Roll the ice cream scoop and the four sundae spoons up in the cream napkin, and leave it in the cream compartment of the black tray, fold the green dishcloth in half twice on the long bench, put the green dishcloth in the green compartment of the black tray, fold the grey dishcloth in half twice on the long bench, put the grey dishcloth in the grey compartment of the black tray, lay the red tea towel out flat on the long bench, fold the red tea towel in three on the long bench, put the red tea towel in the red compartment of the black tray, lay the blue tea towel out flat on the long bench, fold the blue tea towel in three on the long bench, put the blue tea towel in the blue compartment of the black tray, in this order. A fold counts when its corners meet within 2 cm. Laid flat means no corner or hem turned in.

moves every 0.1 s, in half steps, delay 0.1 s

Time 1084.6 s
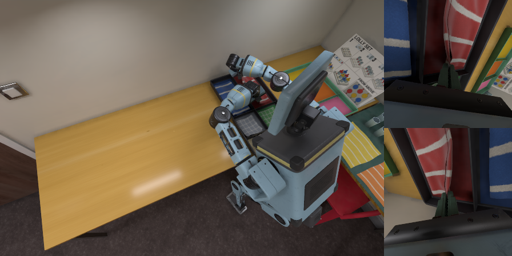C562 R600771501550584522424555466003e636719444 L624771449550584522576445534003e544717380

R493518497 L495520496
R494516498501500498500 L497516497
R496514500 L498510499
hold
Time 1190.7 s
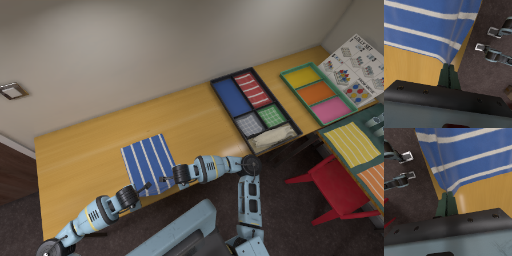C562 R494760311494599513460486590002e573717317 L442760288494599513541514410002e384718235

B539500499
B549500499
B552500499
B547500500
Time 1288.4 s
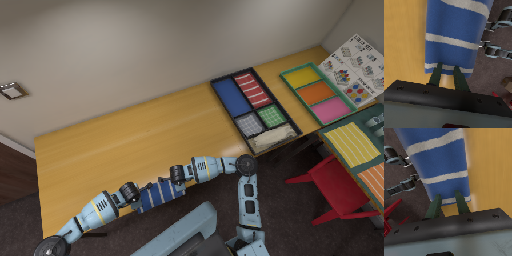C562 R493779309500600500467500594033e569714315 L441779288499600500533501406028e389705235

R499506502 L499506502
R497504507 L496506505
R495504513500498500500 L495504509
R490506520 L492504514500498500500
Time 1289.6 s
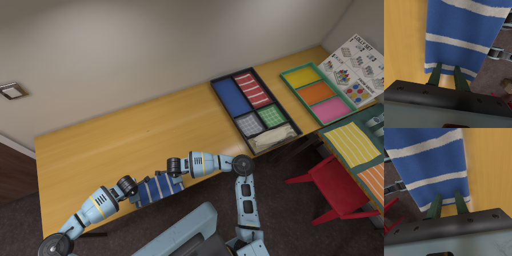C562 R488779318500600500463500593030e565715316 L438779295499600500536500407029e390707237

R491504524500498500500 L490504520500498500500
R491506524500498500500 L490504520500498500500
R491504522500498500500 L491506518500498500500
R491504522500498500500 L492506516500498500500
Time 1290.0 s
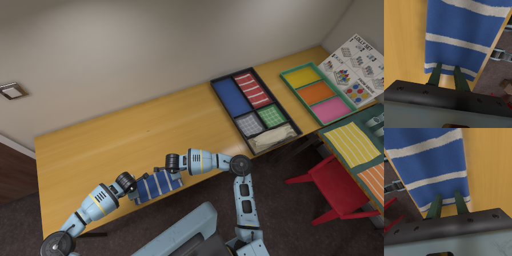C562 R486779323500600500462500593030e563715316 L436779299499600500538500407029e391708239

R491506524500498500500 L491506518500496500500
R491506524500498500500 L491506518
R492504521500498500500 L490506515
R493506517500498500500 L491506512
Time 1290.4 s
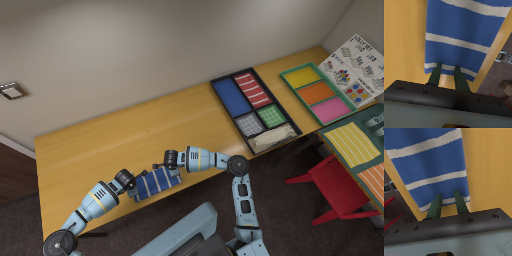C562 R484779327500600500461500592030e560716316 L434779302499600500539500408029e392709240

R496506511 L495506509500498500500
hold
hold
hold
R499498502 L500498500500500500504
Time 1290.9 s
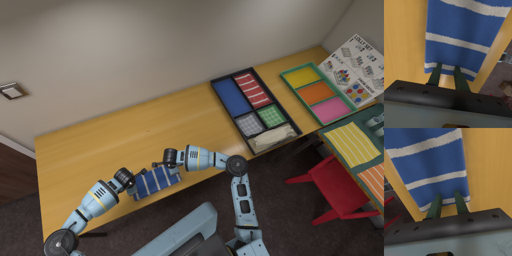C562 R484779329500600500460500592030e559716316 L434779304499600500540500408029e393709241

R500492500500500500505 L500490500
R503482499 L500480496
R507472494500498500500 L502472490
R512478485 L505476482
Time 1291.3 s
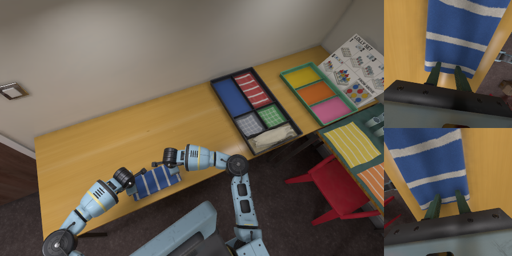C562 R484777329500600500460500592035e559715316 L434776303499600500540500408033e392708240

R517490479 L506486474
R519496478 L506494472500498500505
R519496478500500500504 L508500473
R516498481 L509502478500500500500
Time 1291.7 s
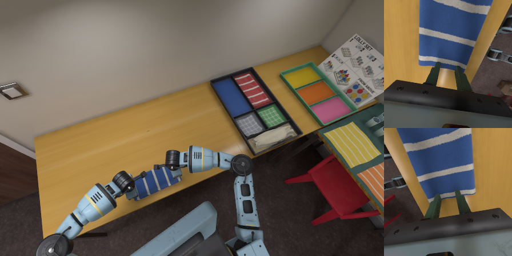C562 R488774324500600500459500591035e563714316 L435774298500600500541500409038e390705237

R510498485 L507504483
R505500491498500499497 L504502491
hold
R500500500500500500500
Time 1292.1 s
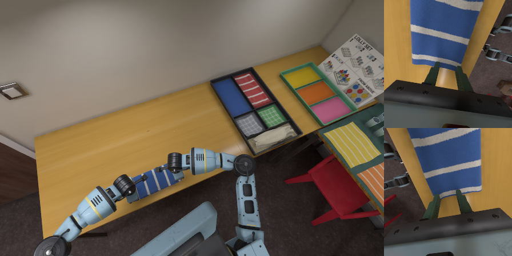C562 R490774321500600500459500591036e566713316 L436774295499600500541501409038e389705236

L500500500500500500503
hold
L500500500500500500495
hold
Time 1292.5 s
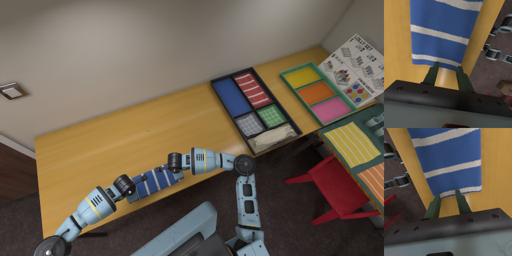C562 R490774321500600500459500591036e566713316 L436774295499600500541501409039e389705236

hold
R500504500 L500504500
R501508498500500500504 L500506500
R500512500 L500512500
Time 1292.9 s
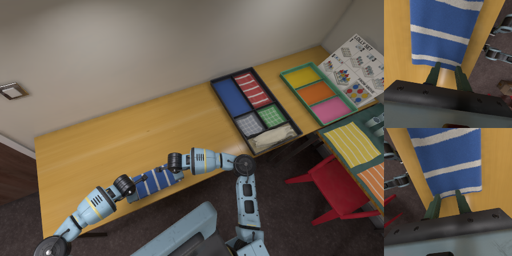C562 R490774321500600500459500591036e566713316 L436774295499600500541500409035e389705236

R500516500 L500516500500500500505
R500518500 L500518500
R500516500 L500516500500500500497
R501512503 L500512500
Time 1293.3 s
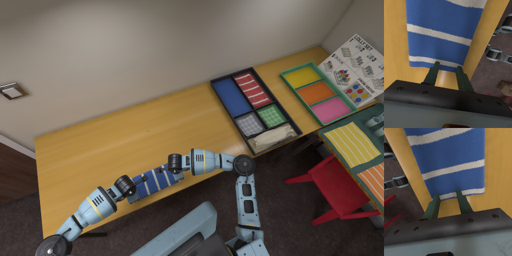C562 R490778321500600500459500591040e566715316 L436778295499600500541500409040e389707236

R501508503 L500508500
R500504500500500500497
hold
R500502500
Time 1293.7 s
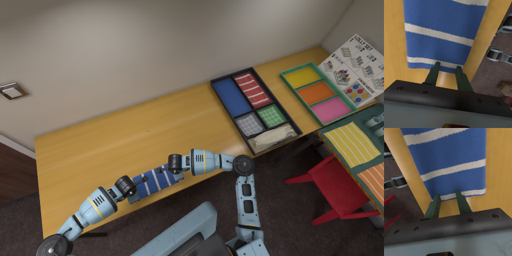C562 R490779322500600500459500591037e566716316 L436779295499600500541500409038e389708236

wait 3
R500502500 L500502500
R500504500 L500506500
R500506500 L500508500
R500506500 L500508500
R500508500500500500496 L500510500500500500495
L500508500
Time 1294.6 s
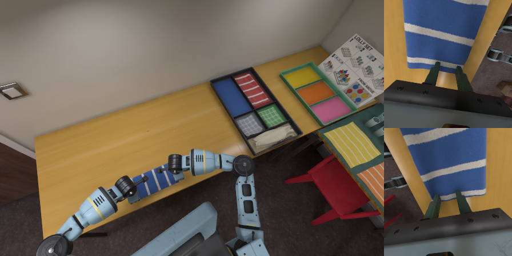C562 R490779322500600500459500591037e566716316 L436779295499600500541501409038e389708236

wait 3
R500508500
R500508500500500500494 L499508502500500500494
hold
hold
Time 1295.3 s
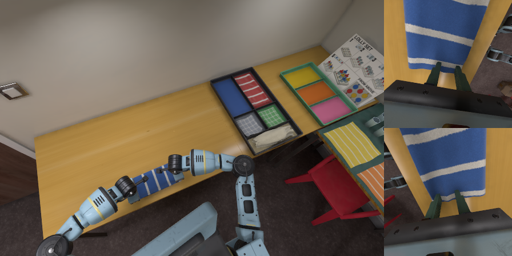C562 R490779321500600500459500591031e566716316 L436779295499600501541501409032e389708236

L498508499
R500508500498500499494 L498508499498500499494
hold
L499508502500500500500
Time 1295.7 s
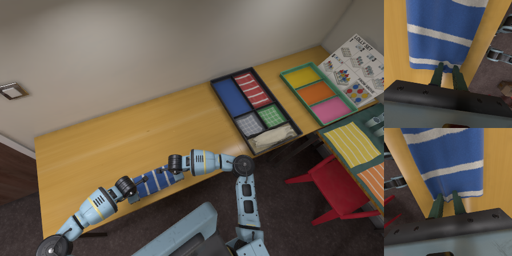C562 R490779321500600500459500591022e566716316 L436779295500600500541500409023e389708236

hold
R500508500500500500494 L497508501500500500494
hold
hold
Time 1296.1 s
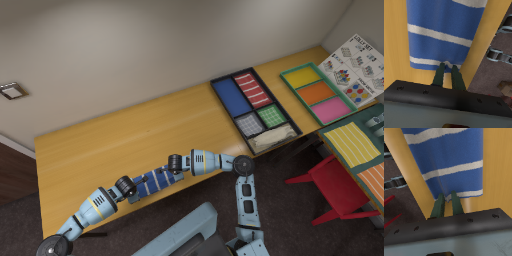C562 R490779321500600501459499591017e566716316 L436779295500600500541500409017e389708236

hold
R500508500498500499494 L497508501500500500493
hold
hold
hold
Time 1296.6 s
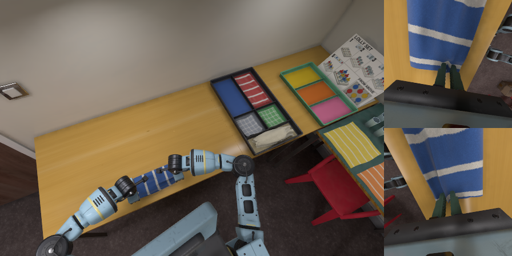C562 R490779321500600500459500591012e566716316 L436779295500600500541500409011e389708236

R500510500500500500496 L499508502500500500497
L499508502500500500504
R502508501
hold
R500508500499500497497 L498508499500500500492
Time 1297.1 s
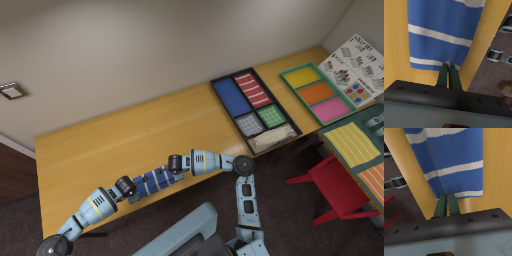C562 R490779321499600501459499591007e566716316 L436779295500600501541501409006e389708236

L498508499500500500497
hold
hold
R501508503500500500497 L500508500497500501497
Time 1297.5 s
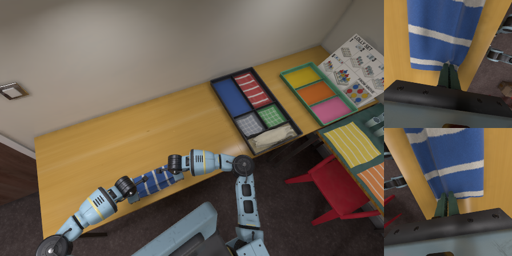C562 R490779321500600500459500591005e566716316 L436779295500600501541501409002e388708236

hold
L498508499500500500500
hold
hold
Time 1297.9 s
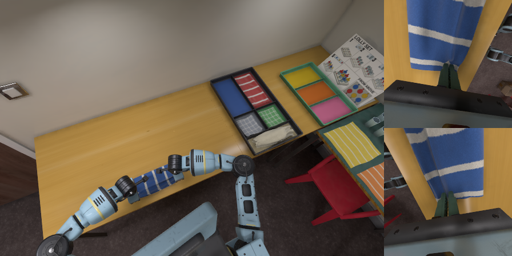C562 R490779321500600501459499591005e566716316 L436779295499600501541501409002e389708236

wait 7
L500508500497500501515
L500506500499500502506
L498506499500500500505
L497508501500500500500
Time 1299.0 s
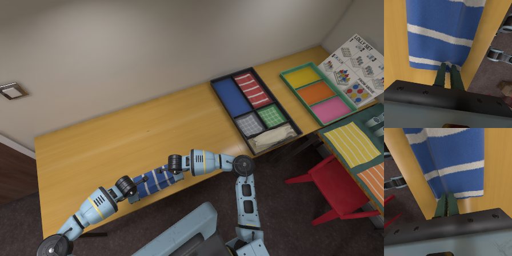C562 R490779321500600501459499591005e566716316 L436779295499600500541501409009e389708236

L499508502500500500505
hold
L498506499502500501505
hold
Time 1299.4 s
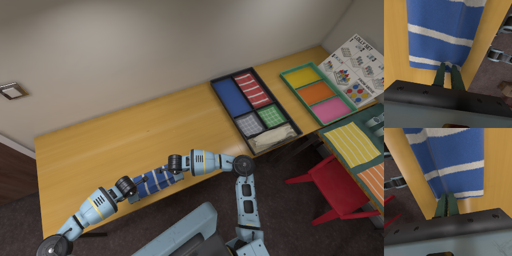C562 R490779321500600501459499591005e566716316 L436779295499600501541501409015e389708236

L500508500500500500505
hold
L500506500498500499505
hold
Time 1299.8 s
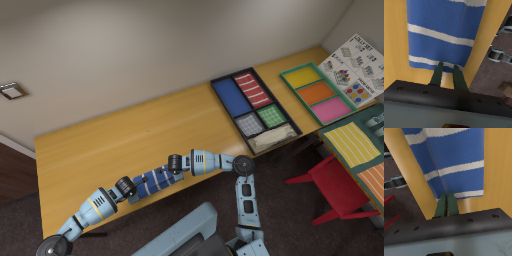C562 R490779321500600501459499591005e566716316 L436779295499600502541502409024e388708236

L500506500500500500505
hold
L498506499500500500505
hold
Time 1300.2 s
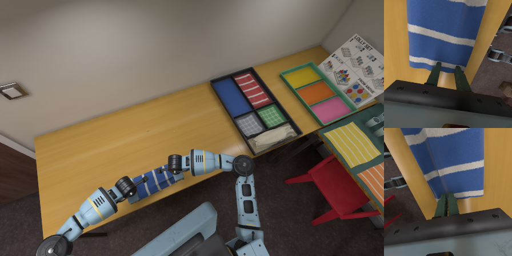C562 R490779321500600500459500591005e566716316 L436779295499600502541502409033e389708236

L500508500
hold
L500506500
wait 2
L498500499
L497492501
L497484507498500499500
L496480516498500499504
